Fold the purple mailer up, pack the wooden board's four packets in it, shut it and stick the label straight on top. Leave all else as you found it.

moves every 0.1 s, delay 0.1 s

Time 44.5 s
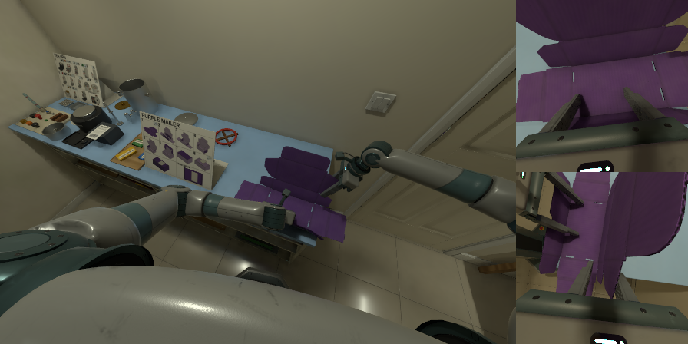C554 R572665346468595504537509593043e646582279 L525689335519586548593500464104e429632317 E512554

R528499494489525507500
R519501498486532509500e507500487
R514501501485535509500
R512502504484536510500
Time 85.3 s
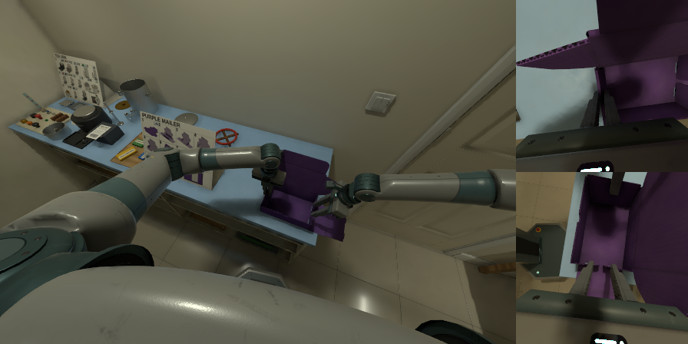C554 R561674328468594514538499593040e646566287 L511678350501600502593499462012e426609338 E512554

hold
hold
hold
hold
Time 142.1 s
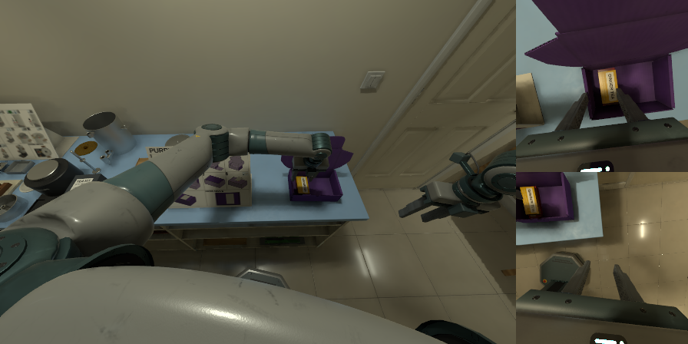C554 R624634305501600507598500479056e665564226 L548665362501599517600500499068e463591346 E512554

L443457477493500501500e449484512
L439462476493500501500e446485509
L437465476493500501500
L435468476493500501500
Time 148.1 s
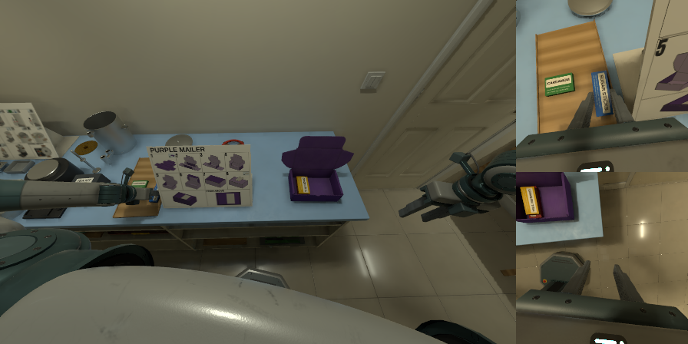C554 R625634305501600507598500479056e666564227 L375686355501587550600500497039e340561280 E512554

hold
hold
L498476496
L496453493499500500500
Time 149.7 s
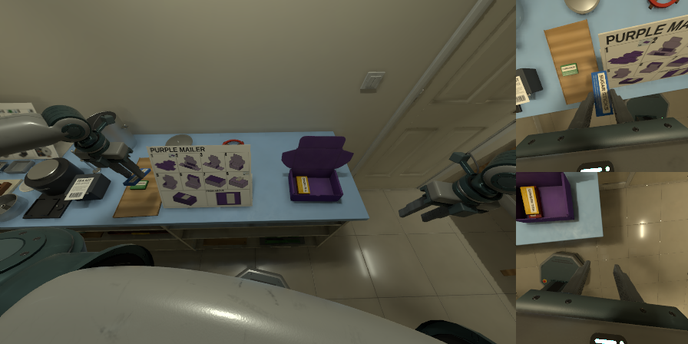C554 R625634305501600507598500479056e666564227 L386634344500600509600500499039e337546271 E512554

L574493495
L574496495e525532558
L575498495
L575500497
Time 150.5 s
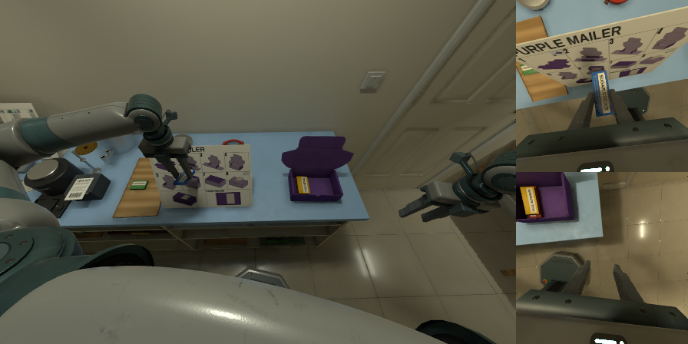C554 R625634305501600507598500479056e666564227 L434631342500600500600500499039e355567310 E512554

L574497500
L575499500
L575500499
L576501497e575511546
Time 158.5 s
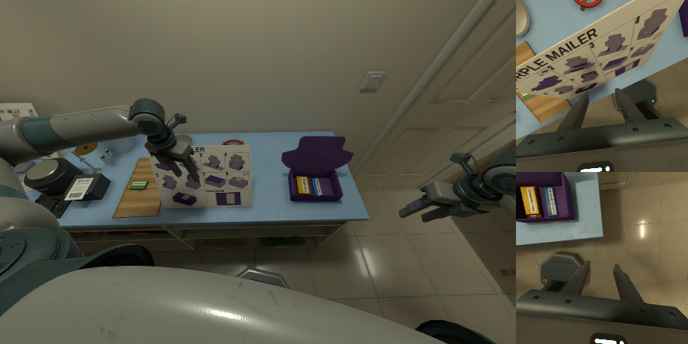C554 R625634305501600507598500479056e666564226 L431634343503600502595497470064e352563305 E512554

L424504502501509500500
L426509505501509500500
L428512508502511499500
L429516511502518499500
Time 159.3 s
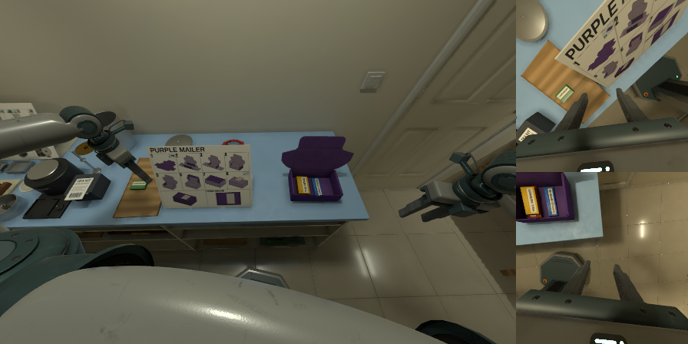C554 R625634305501600507598500479056e666564227 L384642348508600503579496438071e338550275 E512554

L440534525504538497500
L444537526505538497500
L447542525505537497500
L453547524505534498500
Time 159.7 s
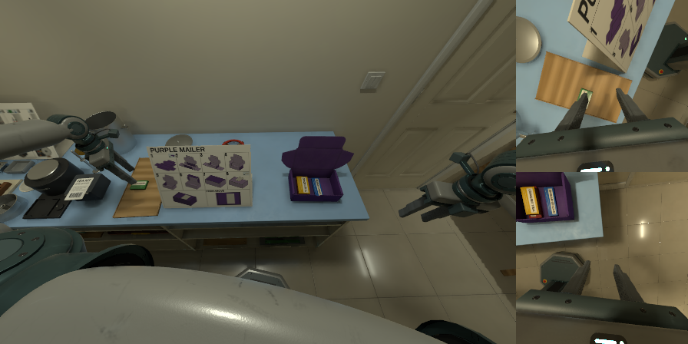C554 R625634305501600507598500479056e666564227 L364653356513599502546496411068e339552278 E512554

L460551522504529499500e515529537
L472547518503523499500
L484539513502516500500
L494525508502510500500
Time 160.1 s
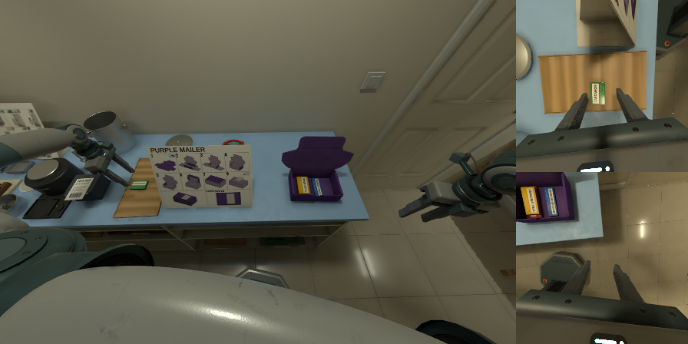C554 R625634305501600507598500479056e667564227 L350669363517598501513498401068e343561288 E512554

L499513504
L500504501501502501500
hold
hold
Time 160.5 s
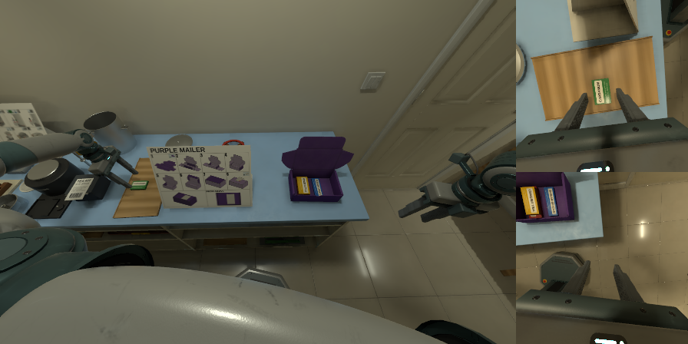C554 R625635305501600507598500479056e666564226 L348675366518598501505500400068e346566292 E512554

hold
hold
hold
L502499499
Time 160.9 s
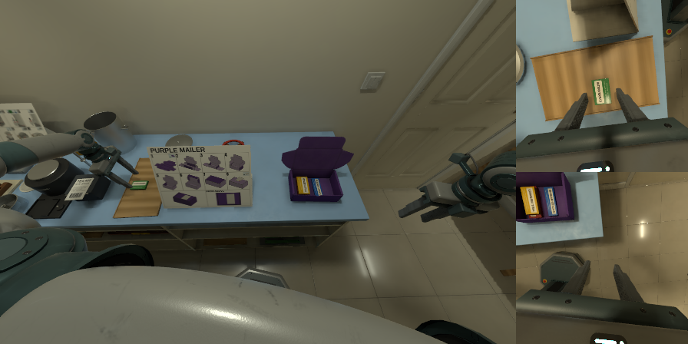C554 R625635305501600507598500479056e666564227 L348676366517599501504500400068e346566292 E512554

L503499499
hold
hold
hold
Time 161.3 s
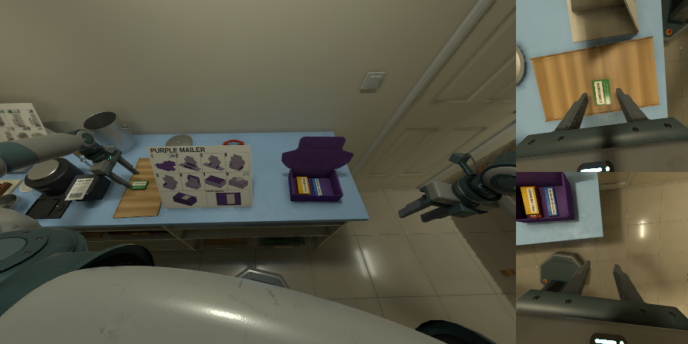C554 R625635305501600507598500479056e666564227 L349676366517599501504500400068e346566292 E512554

hold
L500508500
L500518501500501500500
L500527501
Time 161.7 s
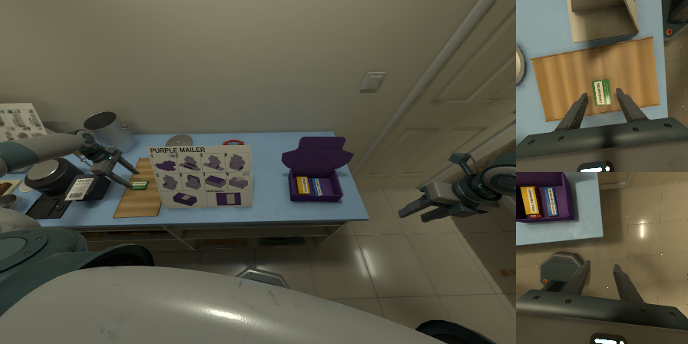C554 R625635305501600507598500479056e666564227 L349676366517599501504500400068e346566293 E512554

L500529501
L500525501
L500520500
hold
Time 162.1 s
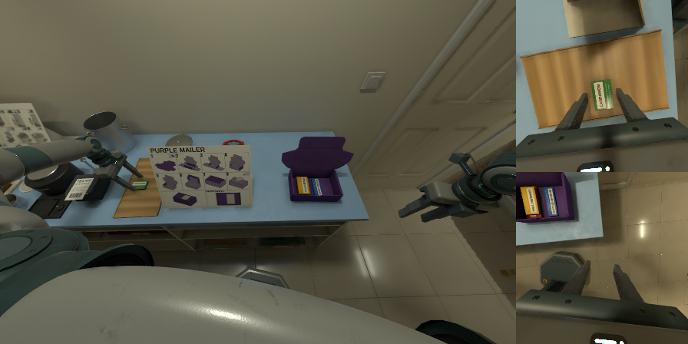C554 R625635305501600507598500479056e666564226 L349685366517598500504500400068e349571296 E512554

L500505499
hold
L501500499500500500467
hold
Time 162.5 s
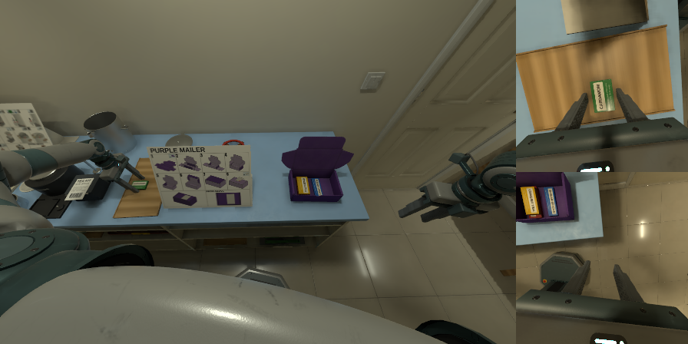C554 R625635305501600507598500479056e666564227 L349688367517599500504500400068e349573297 E512554

hold
hold
hold
hold
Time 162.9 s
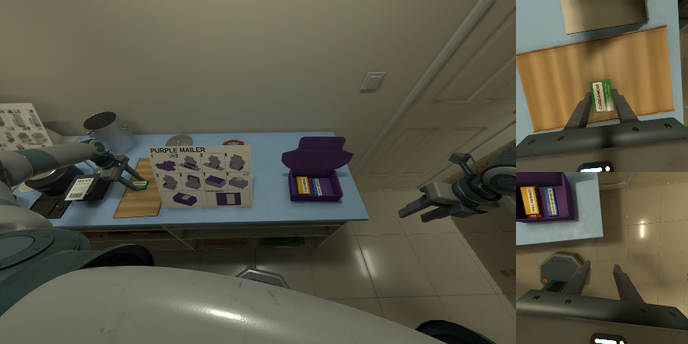C554 R625635305501600507598500479056e666564227 L349688367517599500504500400048e350574297 E512554

L500475493
L499453488501499500500
L497437482500493501500
L498437479499485501500
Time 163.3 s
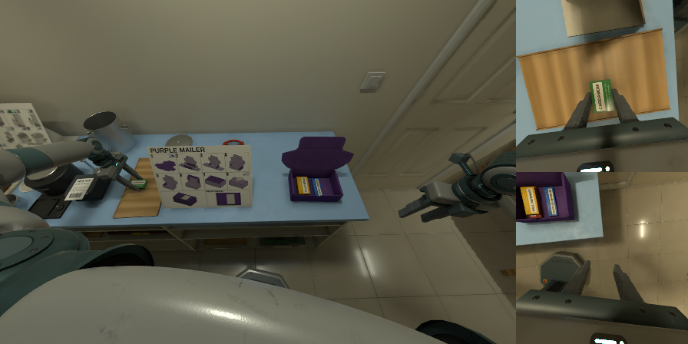C554 R625635305501600506598500479056e666564226 L349683365517599501504500400048e347569294 E512554

L500444478497475502500
L502452478497467502500
L505457478496461503500
L508460477496459503500
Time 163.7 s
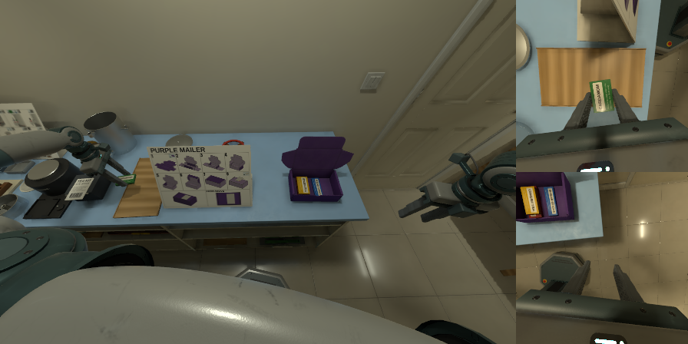C554 R625635305501600507598500479056e666564227 L348664359514599503527499404048e341557283 E512554

L514461476496458503500
L520463477496459503500e493482474
L531465478496460503500e495488480
L542469481497462502500e497493485
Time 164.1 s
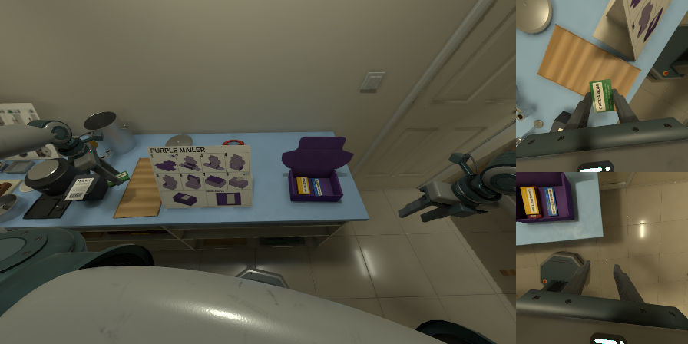C554 R625634305501600507598500479056e666564227 L352652352508600504567497426048e338549272 E512554

L555473484497465502500
L564478488497466502500
L569482491496467502500
L571485493496468502500
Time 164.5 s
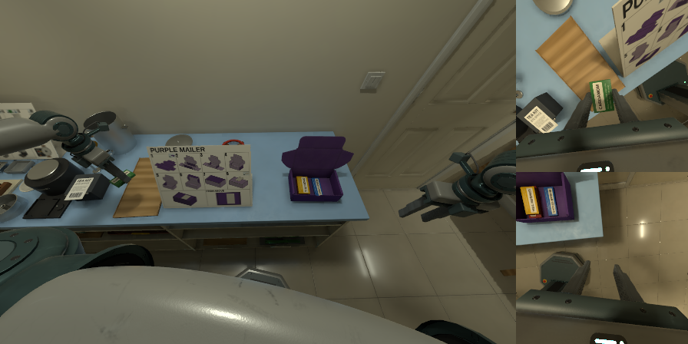C554 R625634305501600507598500479056e666564227 L368642347504600504591498459048e337547269 E512554

L572489494497471502500
L573492494498475502500
L572494494499483501500
L572495495
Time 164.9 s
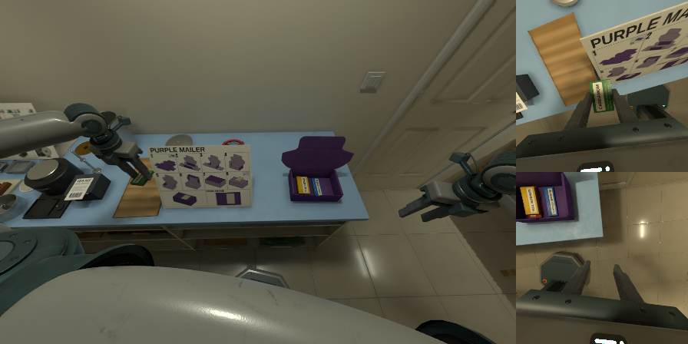C554 R625634305501600507598500479056e666564227 L391638345500600501600500491048e339552279 E512554

L573496496
L573498497e528525555
L574499498
L574500498
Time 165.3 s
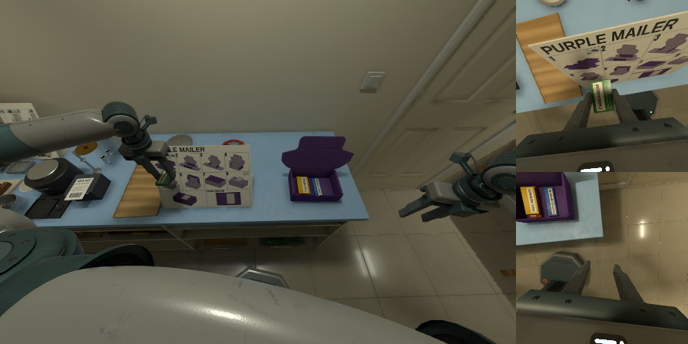C554 R625634305501600507598500479056e666564227 L414637344499600500600501499048e346560295 E512554

L574499498
L575499498
L575498498
L575498498e561522557
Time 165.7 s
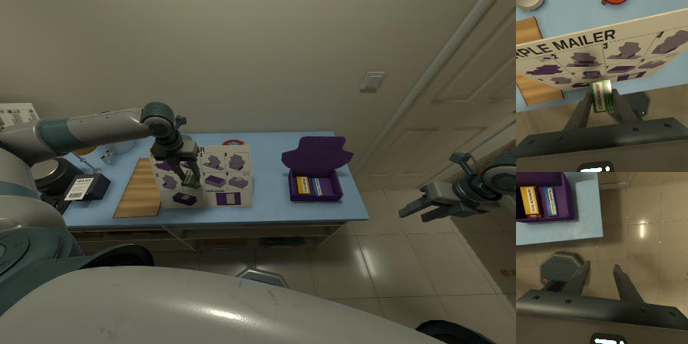C554 R625634305501600507598500479056e666564227 L438638344499600500600501499048e359569314 E512554

L574499498e564519553
L574499497e567517549
L574500496e569517544
L574500496e573515540
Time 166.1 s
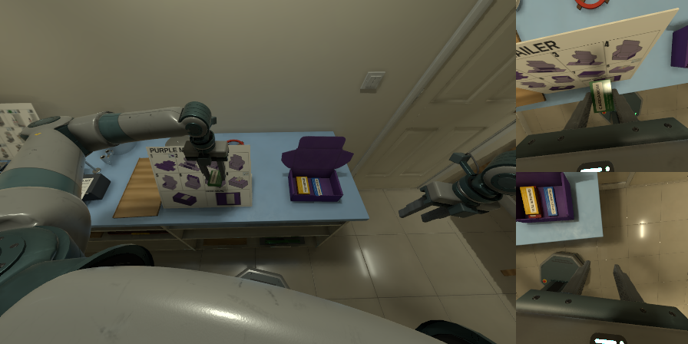C554 R625634305501600507598500479056e666564226 L462637344499600500600501499048e379576332 E512554

L574501497500500499500
L574503499
L572506501
L571508504502500499500
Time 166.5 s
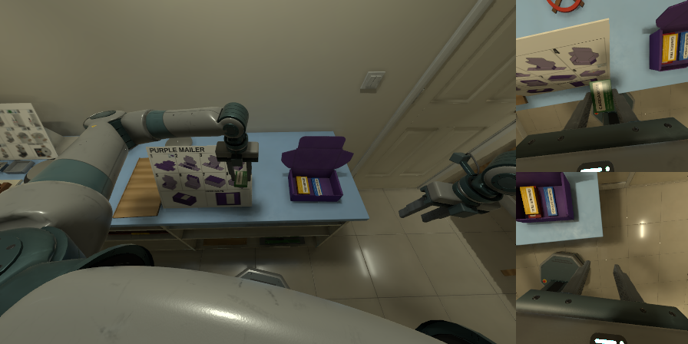C554 R625634305501600507598500479056e666564226 L487638343499600500600501499048e403581344 E512554

L571510507504500499500
L571512509505500499500
L570514511506500499500
L568515512506501499500e568504503
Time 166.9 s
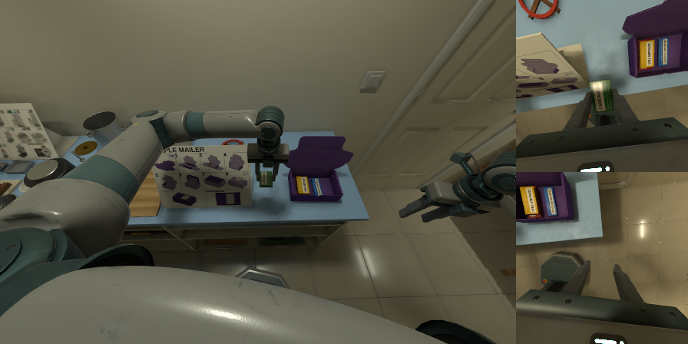C554 R625634305501600507598500479056e666564226 L510641346499600502600501499048e426584350 E512554

L567516514506501499500
L567517515506500499500
L568518515506500499500
L568519515506500499500
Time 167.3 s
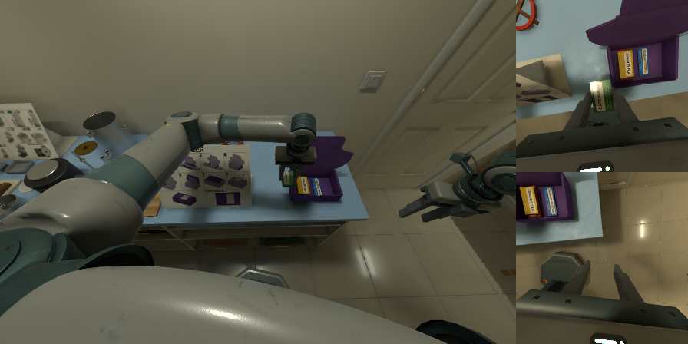C554 R625634305501600507598500479056e665564226 L533647350499600508600501499048e448586350 E512554

L568520515507500499500
L567521516507500498500e566500482
L565526516
L560530516505501498500
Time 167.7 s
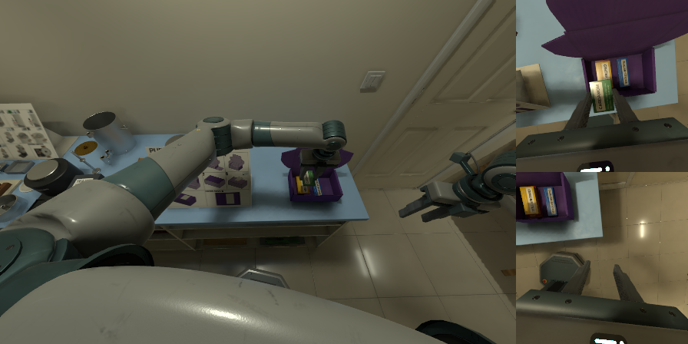C554 R624634305501600507598500479056e665564226 L555653355499599513600501499048e470587346 E512554

L547531514
L532527511
L517518508502500499500
L507510505
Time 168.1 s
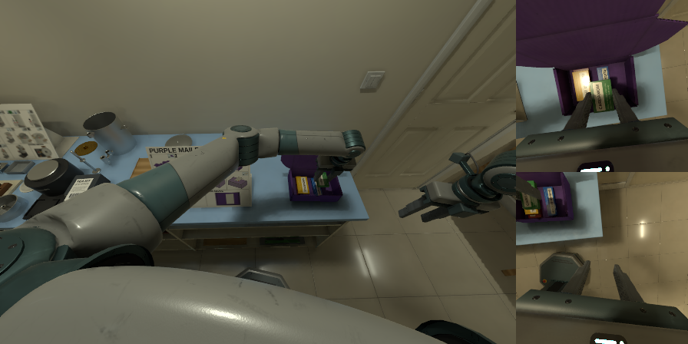C554 R624634305501600507598500479056e665564227 L572663359500599517600501499048e487589338 E512554

hold
hold
hold
hold
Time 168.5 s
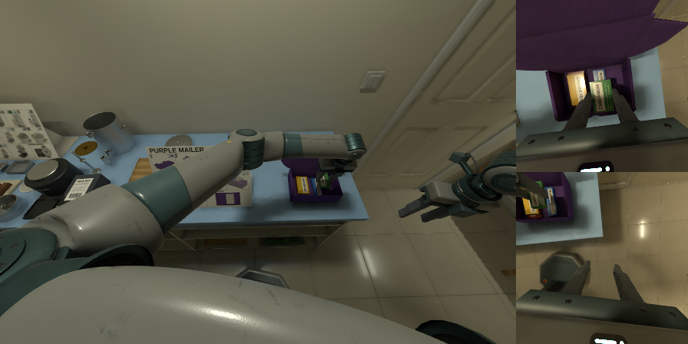C554 R624634305501600507598500479056e665564227 L575666361500598518600500499048e490590336 E512554

hold
hold
L497499499
hold
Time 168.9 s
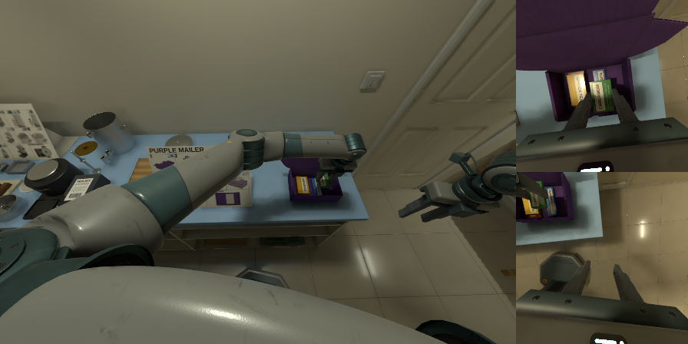C554 R624634305501600507598500479056e665564227 L574666361500598518600500499048e490590336 E512554

L497499500
hold
hold
hold
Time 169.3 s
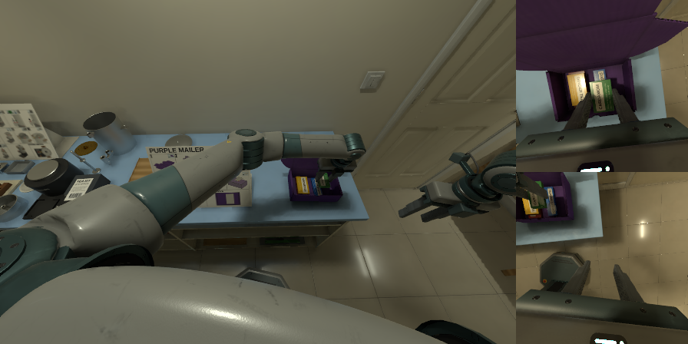C554 R624634305501600507598500479056e665564227 L574666361500598518600500499048e490590336 E512554

L498513506
L498528511
L497542511
L497545506500500500500
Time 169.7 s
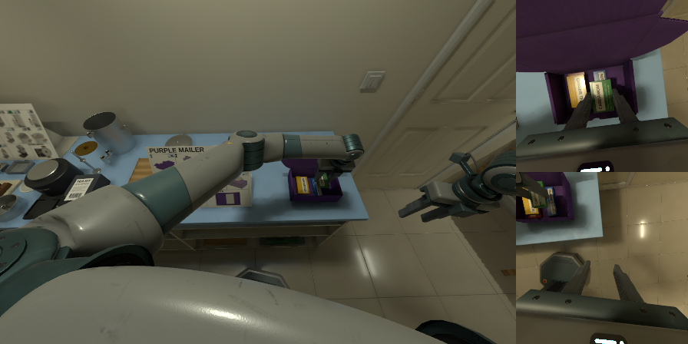C554 R624634305501600507598500479056e665564227 L574670363500598517600500499048e491591335 E512554

L497539502
L498529500e510510488
L499517499
L499509499500500500514
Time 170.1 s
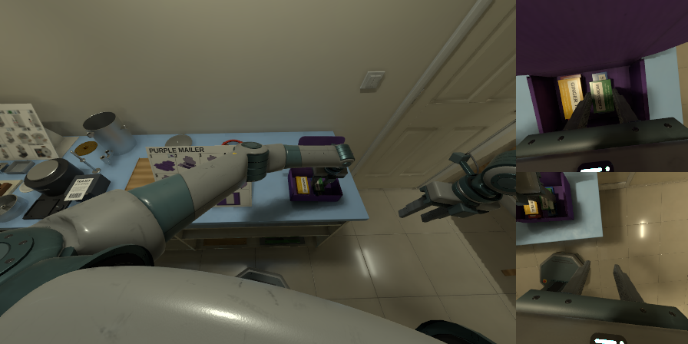C554 R624634305501600507598500479056e665564226 L573683365500599517600501499048e493597330 E512554

L498504499500500500513
L498501499
hold
hold
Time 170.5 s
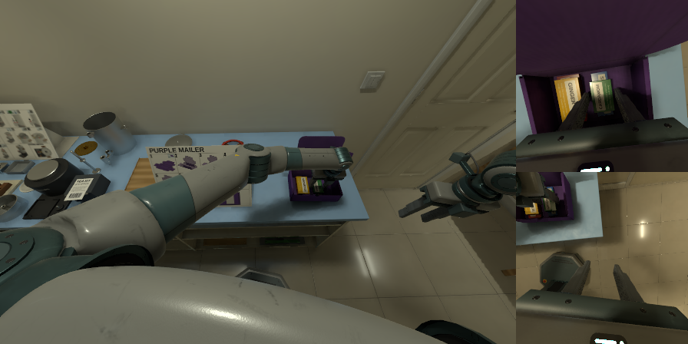C554 R624634305501600507598500479056e665564227 L573686365499599517600501499061e494597330 E512554

hold
L499478498
L497457497
L491440497
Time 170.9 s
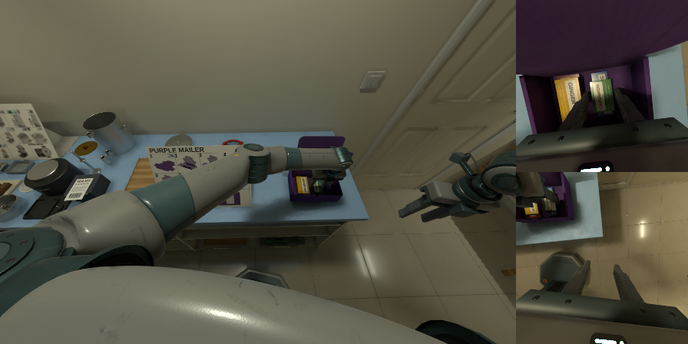C554 R624634305501600507598500479056e665564227 L573685364500599517600501499061e494597330 E512554

L482438496e474474527
L467446495
L454457492
L443468491499501500500
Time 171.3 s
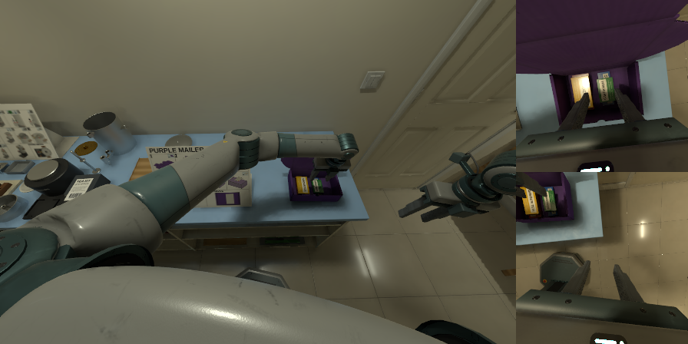C554 R624634305501600507598500479056e665564227 L569666364500598518600500499061e485590339 E512554

L437475490498502500500
L435480489498503501500e438495519
L435482488497503501503
L435483487497503501500
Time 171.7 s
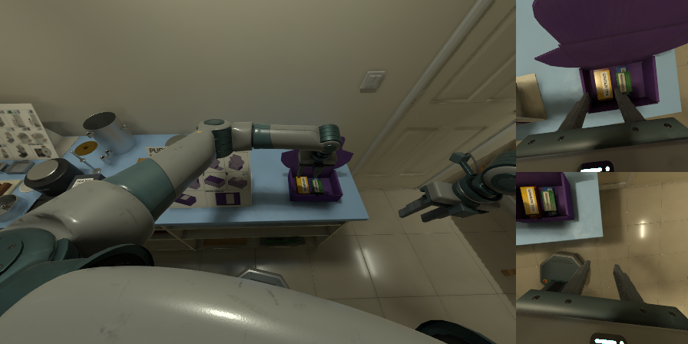C554 R624634305501600507598500479056e665564226 L551657361501599517600499497061e465588347 E512554

L435483487497503501496
L435483488497504501500
L434483490497504501494e440490504
L434483490497504501504
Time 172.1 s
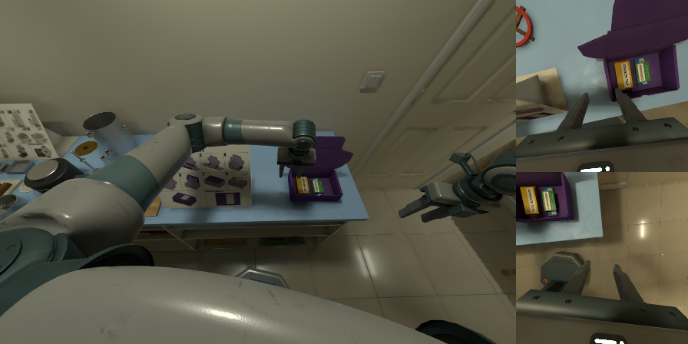C554 R625634305501600507598500479056e665564226 L531652357501599515600500493064e445587350 E512554

L433483490497503501500
L433483489497503501500
L433483489497504501500
L432482490497504501500
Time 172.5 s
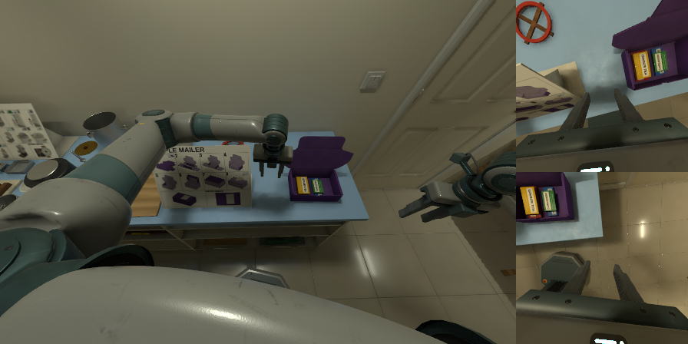C554 R625634305501600507598500479056e666564226 L510646354502599513599500489058e424583350 E512554

L432482491498504501500e436483485
L432483490498504501500e436480482
L434483489498504501503
L434483488497503501500
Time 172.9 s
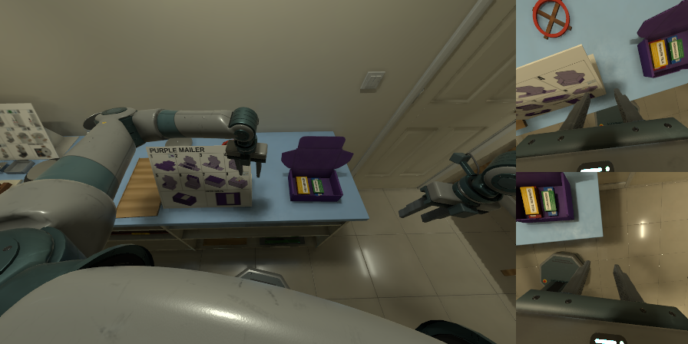C554 R625634305501600507598500479056e666564226 L489641351502599511599500485058e403578345 E512554

L436483489497503501495
L445485491
L457489492498502501500
L473493495
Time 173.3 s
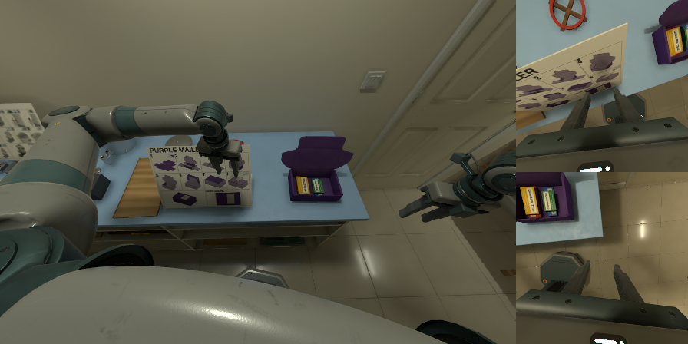C554 R625634305501600507598500479056e666564226 L469635348502600508598500481056e383572336 E512554

hold
hold
hold
hold
